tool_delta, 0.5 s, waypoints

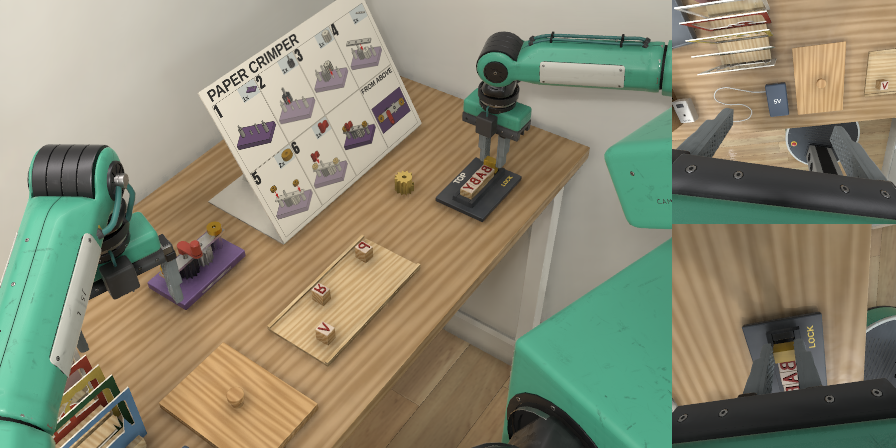R 227 962 1149, 0 100 0, 78 -1 -62, 23. L -288 717 603, 0 100 0, 82 0 57, 110. Camera 1013, -4 70 72, 100 6 0

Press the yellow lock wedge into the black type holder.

R500500510500500500492 L500500500
